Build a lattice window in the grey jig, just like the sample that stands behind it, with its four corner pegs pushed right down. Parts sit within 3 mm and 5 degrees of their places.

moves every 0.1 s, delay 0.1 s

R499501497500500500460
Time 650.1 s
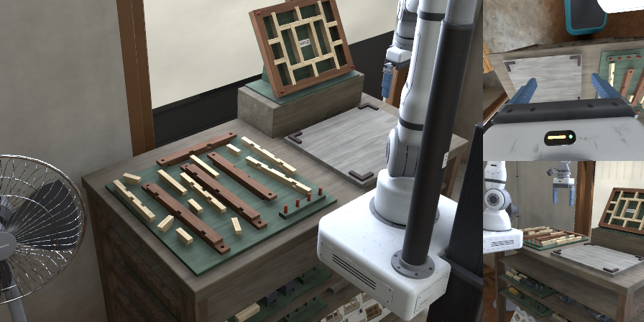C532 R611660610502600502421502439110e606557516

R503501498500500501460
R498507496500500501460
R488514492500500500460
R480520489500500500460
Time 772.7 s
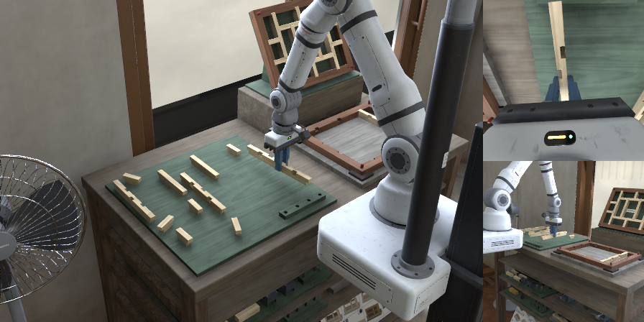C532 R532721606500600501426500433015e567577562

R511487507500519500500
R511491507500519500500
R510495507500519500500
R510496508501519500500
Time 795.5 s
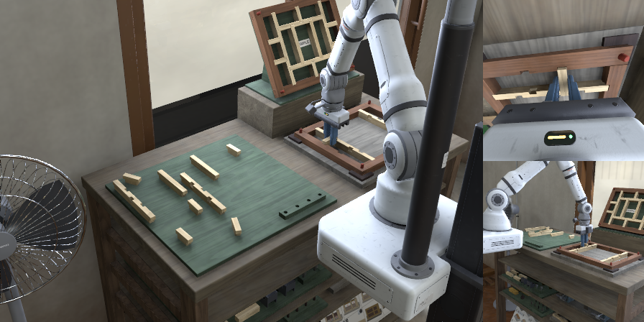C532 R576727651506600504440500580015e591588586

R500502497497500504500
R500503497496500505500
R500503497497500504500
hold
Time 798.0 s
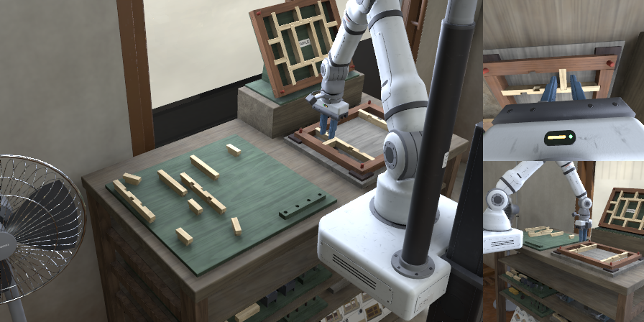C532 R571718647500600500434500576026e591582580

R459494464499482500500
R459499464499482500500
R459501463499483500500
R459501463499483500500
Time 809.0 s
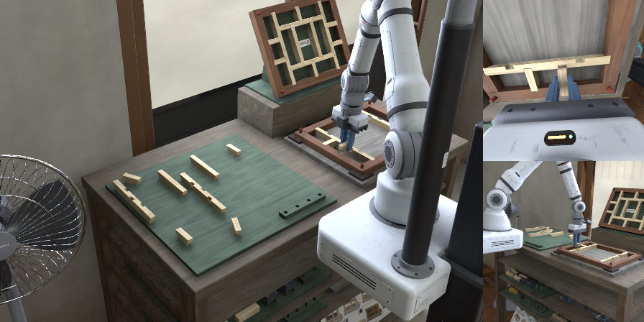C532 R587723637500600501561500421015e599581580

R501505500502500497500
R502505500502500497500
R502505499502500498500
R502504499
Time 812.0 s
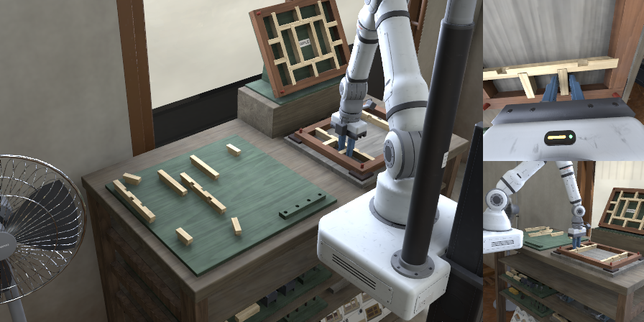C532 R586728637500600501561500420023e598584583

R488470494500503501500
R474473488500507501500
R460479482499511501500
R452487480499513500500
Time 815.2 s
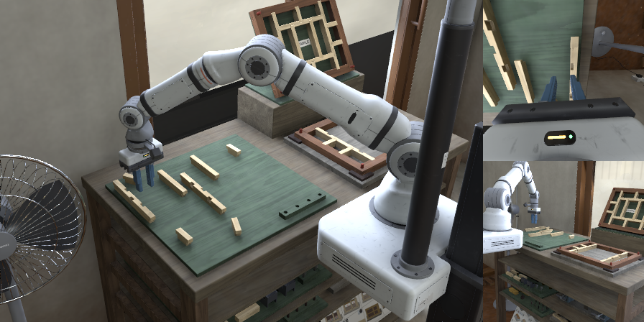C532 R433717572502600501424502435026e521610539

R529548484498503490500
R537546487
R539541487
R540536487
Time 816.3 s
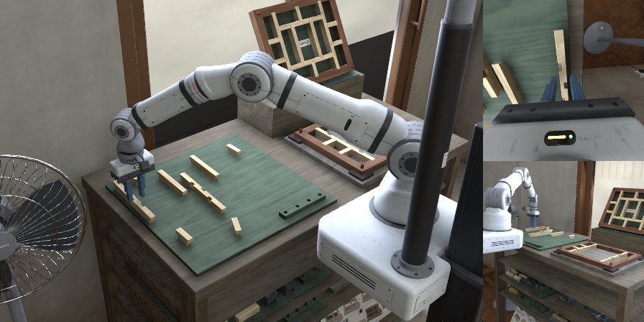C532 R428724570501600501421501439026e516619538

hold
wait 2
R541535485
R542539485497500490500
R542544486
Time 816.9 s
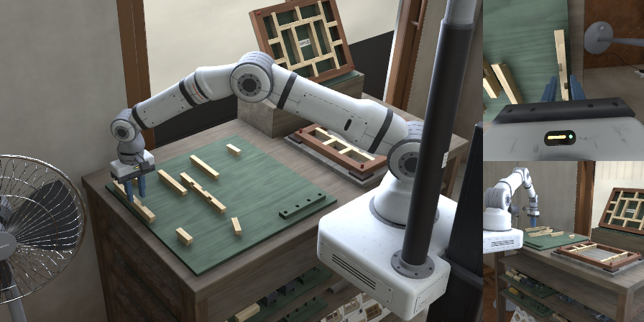C532 R428725570501600501421501439026e516620538

R542545486
R541544486
R541542486
R541536486
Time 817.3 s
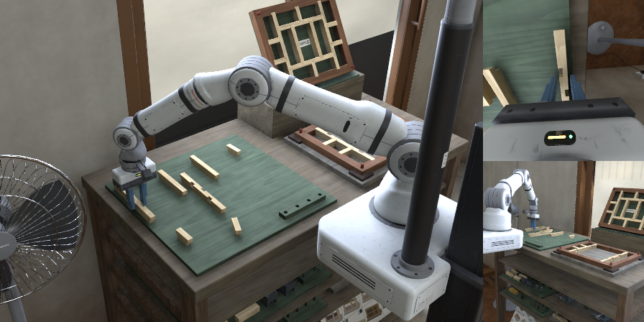C532 R429731570500600500421500439026e515622539

hold
hold
hold
hold
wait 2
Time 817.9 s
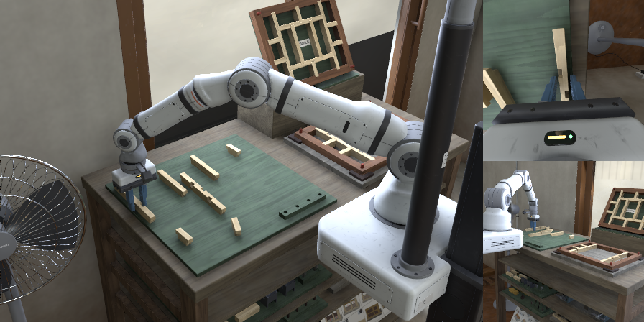C532 R429732571500600501421500439026e515623539

hold
hold
R542530485497500488474
hold
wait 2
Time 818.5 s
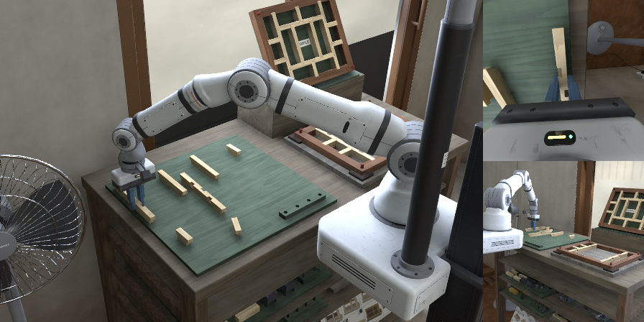C532 R428732571500600500421500439015e514624539

hold
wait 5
R544532485
hold
R544533485498500489500
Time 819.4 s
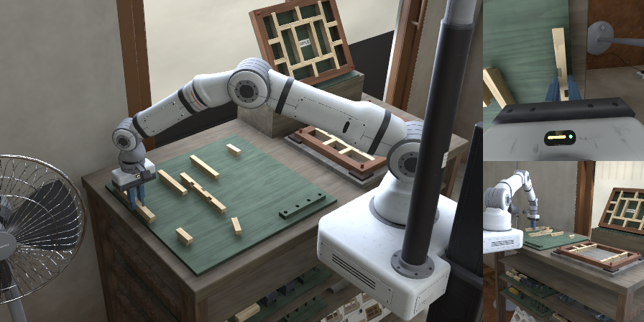C532 R428732571500600500421500439015e515624539

hold
hold
R541525486
R540516487
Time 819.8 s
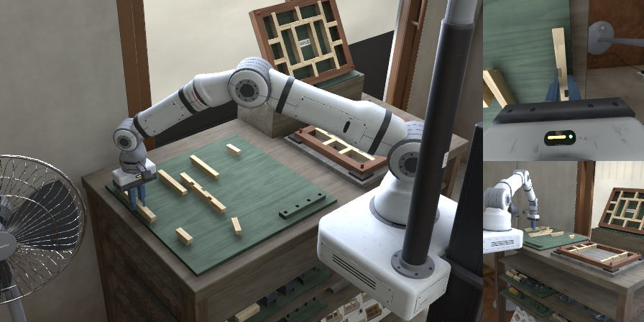C532 R429732570500600500421501439015e515623539

R541503488497501490500
R546495491497502490500
R555494500498505491500
R565498508498509491500
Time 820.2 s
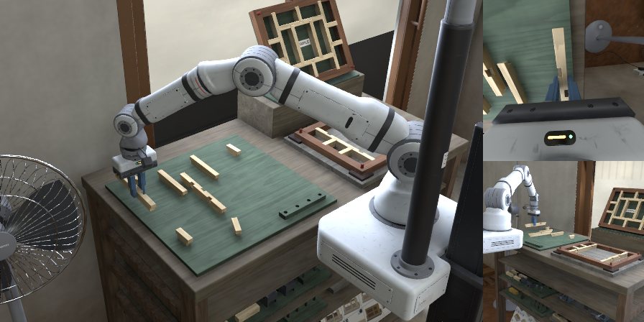C532 R430720572499600501420500440015e518616539

R570505514498512492500
R571509516498513493500
R570513517498513494500
R567512517498512494500
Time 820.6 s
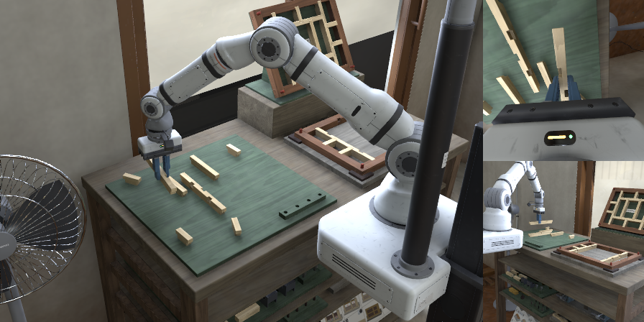C532 R448714584499600501411499455015e528601544

R565512517498512494500
R563511517499513495500
R561510518499513496500
R560508518499512496500
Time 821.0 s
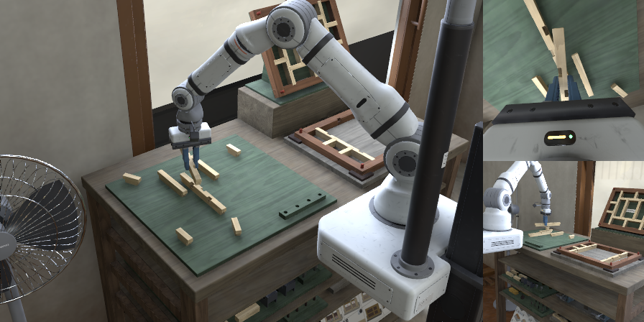C532 R468715596500600501404500472015e538593550

R559508518498512496500
R559507518498513497500
R558507518499513497500
R557506518499512497500
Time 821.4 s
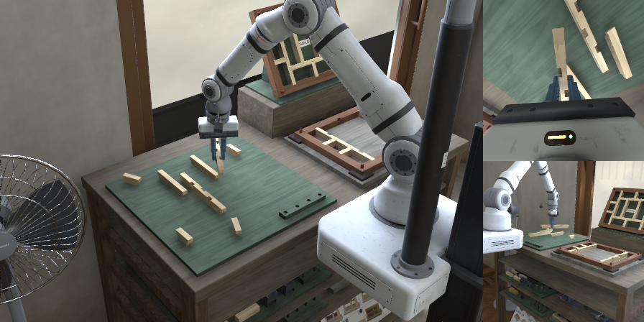C532 R488714608500600500400500490015e548587557

R556506518499512497500
R556506518498513498500
R556505518498513498500
R554504518498512498500
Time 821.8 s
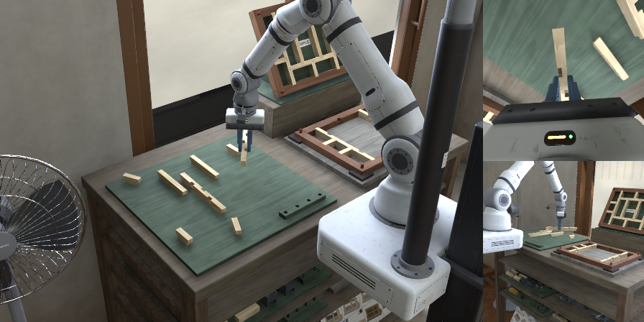C532 R507715620500600500400500509015e558584563

R553505518499512498500
R553505518499513498500
R553505518498513498500
R552504519498512498500
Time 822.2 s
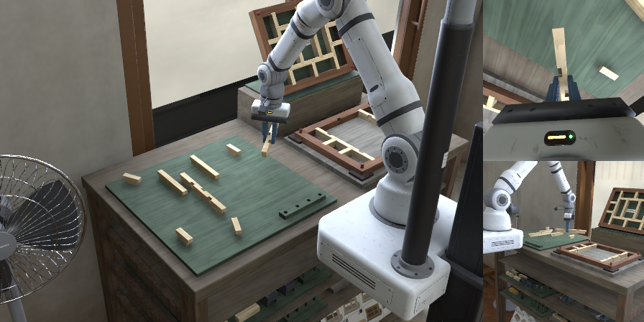C532 R527715633500600501404500527015e568582569

R551504519498512499500
R551504519498513499500
R551504519499513499500
R551504520499512499500
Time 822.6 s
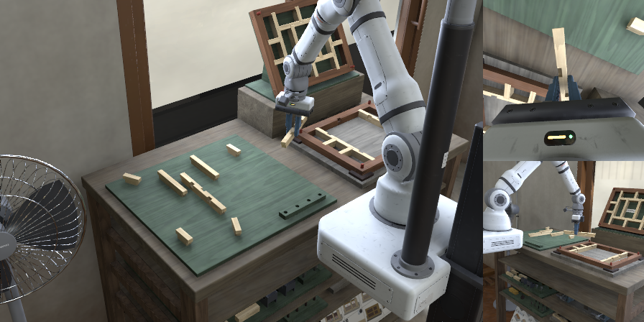C532 R546715645500600500410500544015e578583576

R550504520499512499500
R549504520498512499500
R549504520498512500500
R549505520499513500500
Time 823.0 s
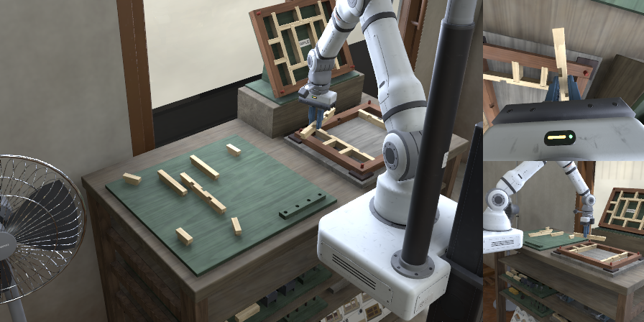C532 R566715657500600500419501559015e587585582

R549505521499513500500
R547507520499512499500
R542509517498511499500
R536512512498509500500
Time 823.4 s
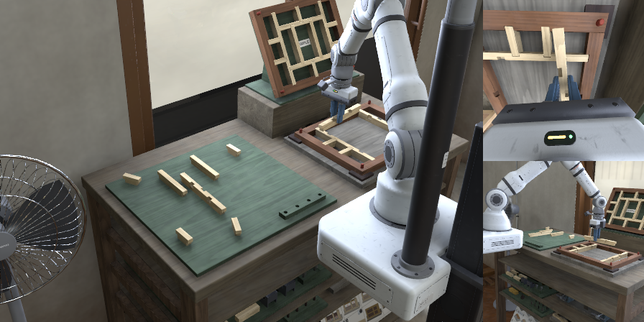C532 R585716669501600500432501573015e597590589

R525516506499506500500
R515520500499503500500
R507519495
R503514493
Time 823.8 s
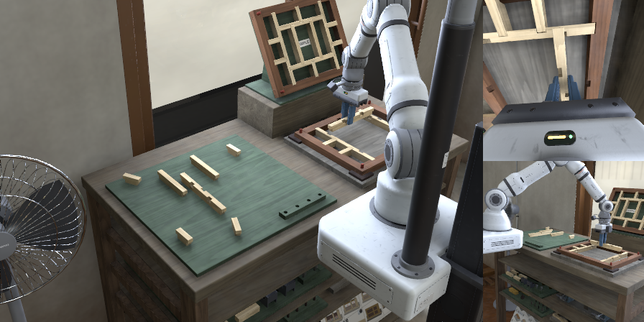C532 R594721674501600499438501578015e603596594

R502509491
hold
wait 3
R501505489
R500504489
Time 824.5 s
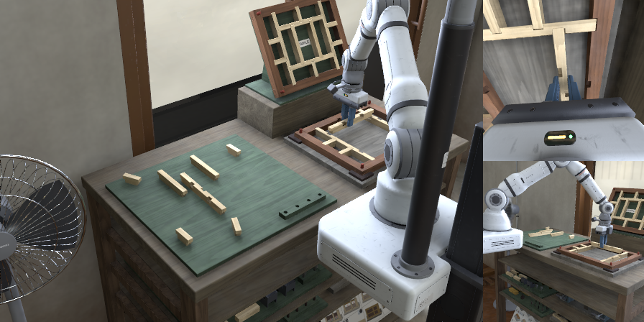C532 R594723675501600500438501578015e603598596

R500504489
hold
hold
hold
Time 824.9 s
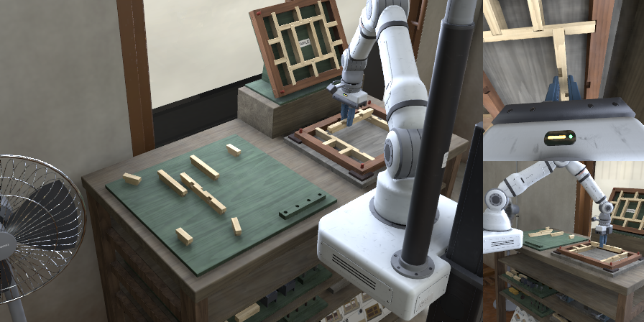C532 R594722675501600500438501578015e603598596

hold
R502506490498501501500
R502508490
R502510489498500500500
R501510489
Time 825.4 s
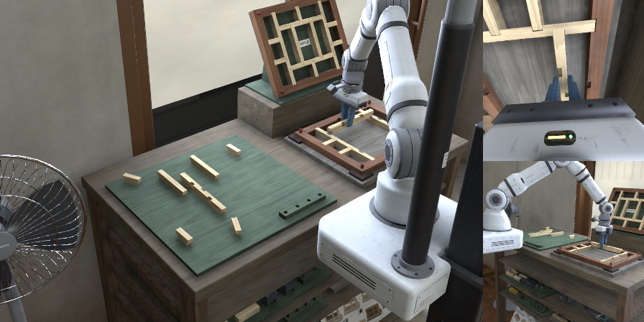C532 R594723675500600500438500579015e603598596

R501510490
R502510491499500500500
R503510490499500499500
R502509490
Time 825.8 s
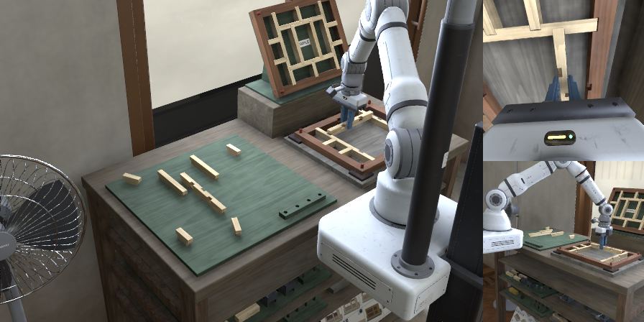C532 R594725675501600501438500579015e603599597

R502508490
R501507489
R501506488
R500506489498500501500
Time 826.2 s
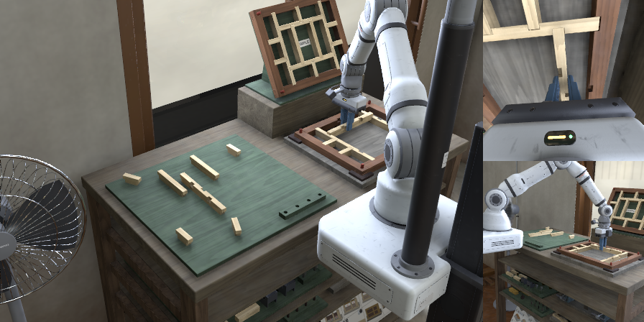C532 R594727675502600501438500579015e602600597

R500507489497499502500
R501509489
R501511489497500501500
R501512489
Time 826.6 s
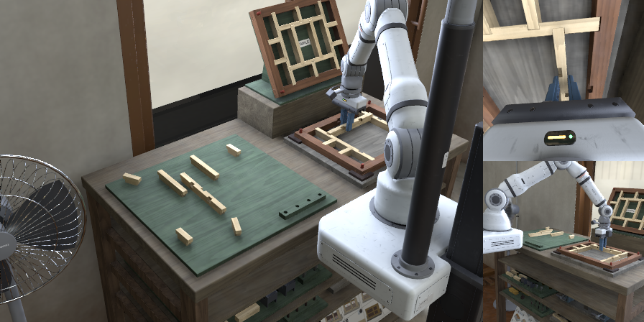C532 R594728675501600501438500578015e602600597

R501511489
hold
R501507489
hold
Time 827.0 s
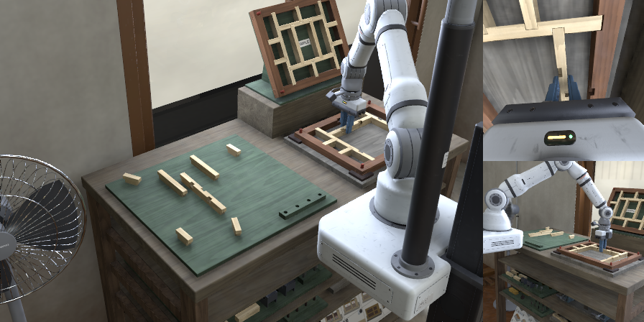C532 R594729675500600500438500579015e603602598

hold
R501505489
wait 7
R501505489498500500514
R501505489498500500508
hold
hold
hold
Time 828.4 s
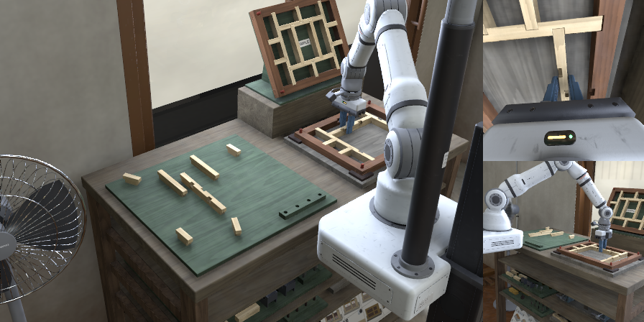C532 R593729675501600500438500579023e603602598

hold
hold
R502498489
R501490489498499501503
R497480486498498501500
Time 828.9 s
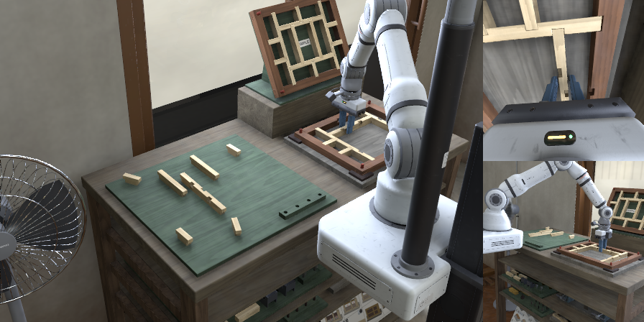C532 R593729675501600500438500579023e602601598

R491475481498496500500
R478477472498491500500
R467484463498487500500
R461491459498484500500
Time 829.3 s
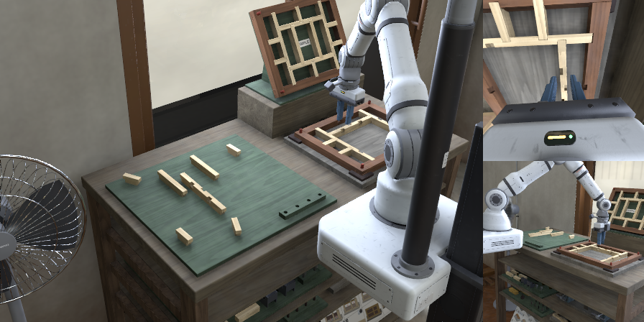C532 R589717671500600501433500574026e600593591

R460497458498484500500
R460501458498484500500
R459503458498484500500
R459503458498483501500
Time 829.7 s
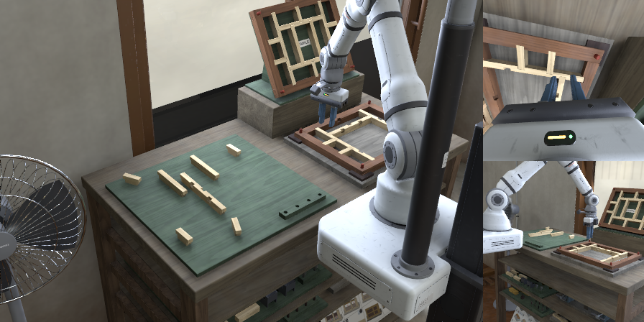C532 R571714657501600501418500557026e591585582

R460503458498483501500
R460503458498484500500
R460502459498484500500
R460503459498484500500
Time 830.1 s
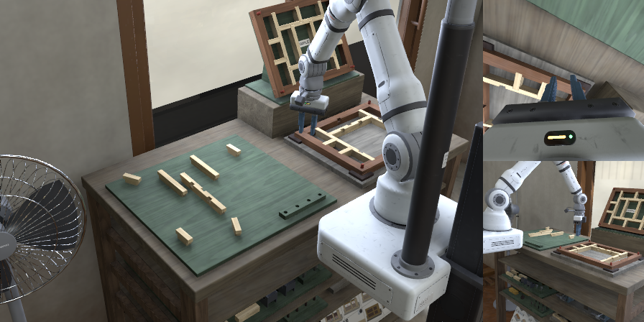C532 R553714642500600501407500536026e582581575

R461503459498484500500
R461502458499484500500
R461502459499484500500
R461503459499484499500
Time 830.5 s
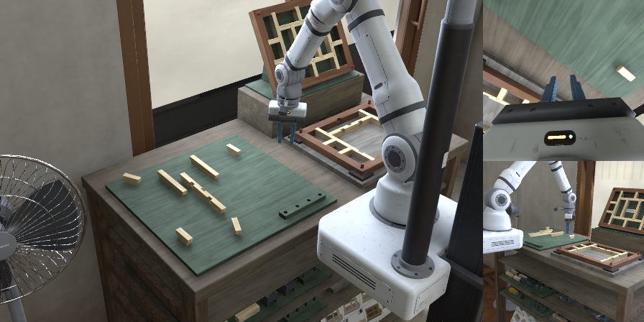C532 R533714626500600501401500510026e571578566

R461503460499484499500
R461502460499484499500
R461502460499484500500
R461502460499484500500
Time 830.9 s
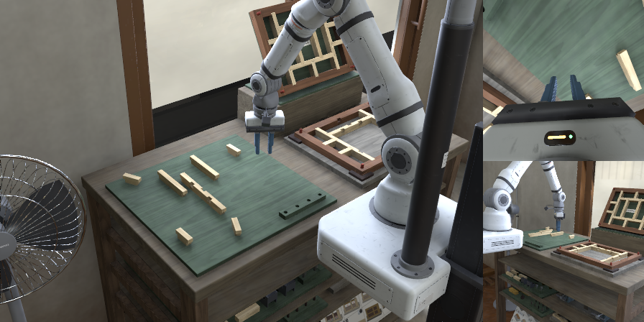C532 R517714613501600501401501489026e564578560

R460502460499483499500
R460503461499484499500
R460503462499484500500
R461504462499484500500
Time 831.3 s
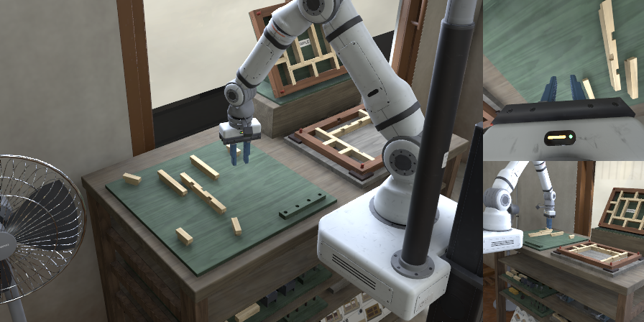C532 R499714598500600501406501466026e554580552

R462506462500484499500
R466510466500486499500
R472514472500489499500
R484519482499493500500
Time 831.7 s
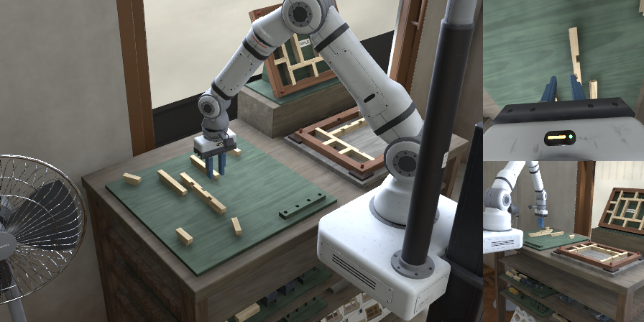C532 R482716584500600501416501446026e545584545

R495522490500497500500
R502519495
R504513496
R504507497
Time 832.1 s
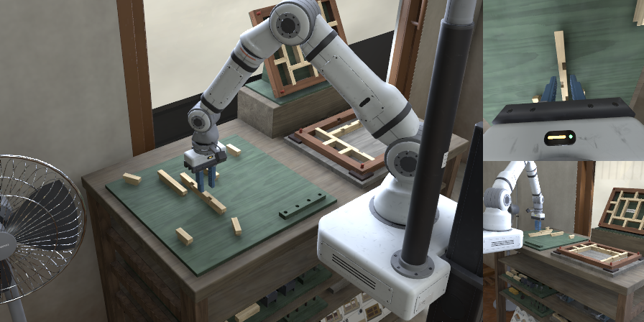C532 R477723580500600501420500440026e539589545

hold
R503502497
hold
hold
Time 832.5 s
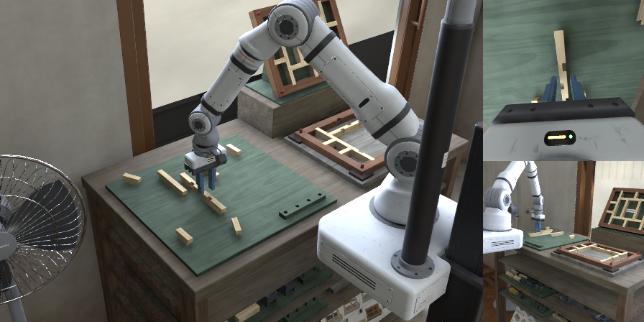C532 R477724580500600501420500440026e538590545

hold
hold
R505503497
hold
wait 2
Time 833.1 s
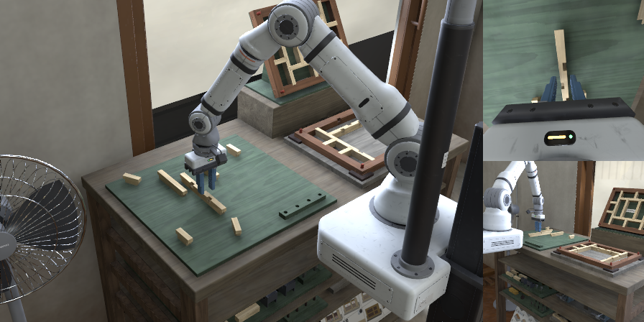C532 R477725580500600501420500440026e538590545

R503506496
R504510496
R504514496
R504516496
R504516496
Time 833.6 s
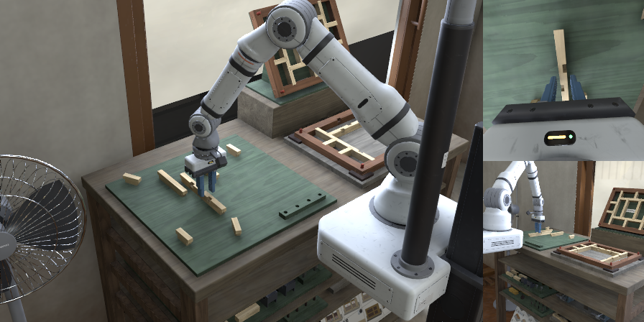C532 R477727580500600501420500440026e537591546

R504513496
R503508497500500499500
hold
hold
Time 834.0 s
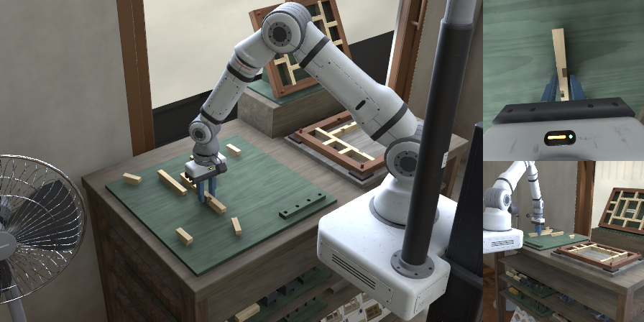C532 R477732580500600501420500440026e535594547

hold
R505502496500500499474
hold
hold
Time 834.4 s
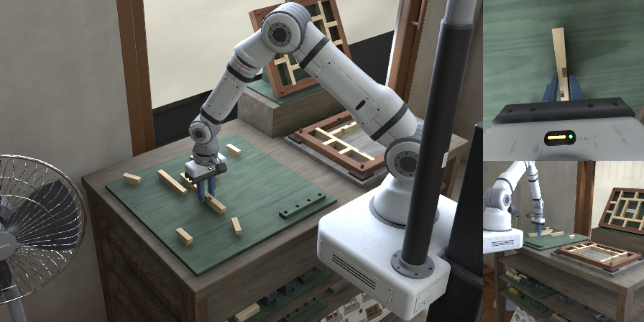C532 R477732580500600500420500440018e535594547

hold
hold
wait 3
R504495496
R504486496
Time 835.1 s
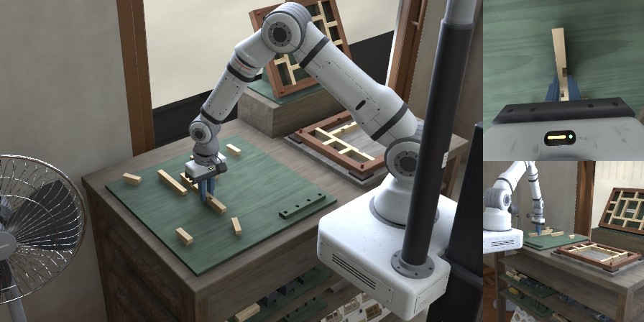C532 R477732580500600500420500440015e535594547

R507475498500501499500
R513469500500503499500
R527470507500508499500
R542477514500512498500
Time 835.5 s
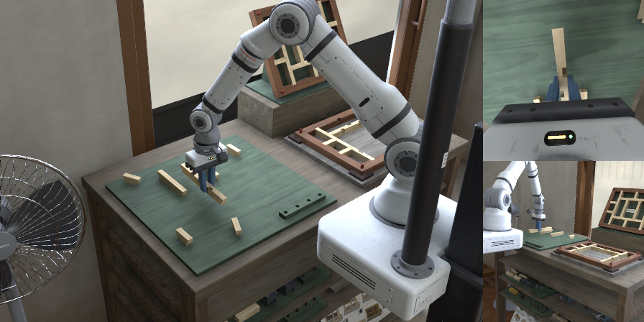C532 R478722581499600500419500442015e540588545

R551486519500515498500
R554494520500516499500
R554498520500516499500
R553500521500516499500
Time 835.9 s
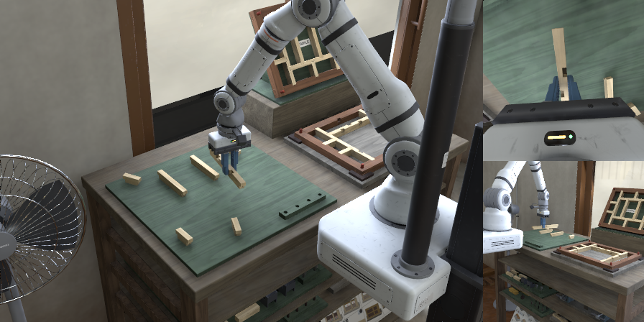C532 R496714590499600501409499459015e553579548

R553501521500517499500
R553501521500517499500
R552500522500516499500
R552500522500516499500
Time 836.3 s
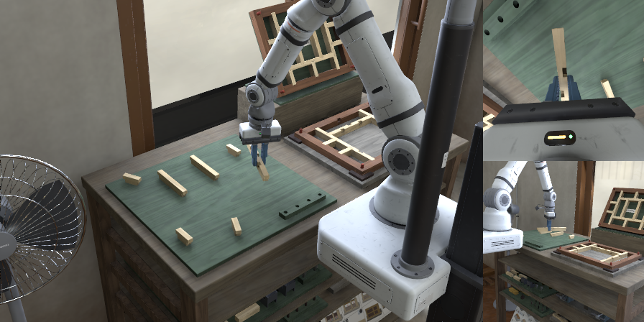C532 R517714600499600500402499482015e564575554

R552501523500516499500
R551500523501516499500
R552500522501516500500
R552500523501516500500
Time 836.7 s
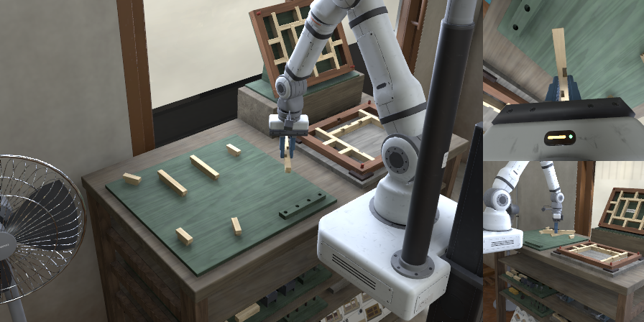C532 R539714611500600500400500505015e574573560

R552500524500516500500
R551500524500516499500
R551500524500516500500
R552500523500516500500
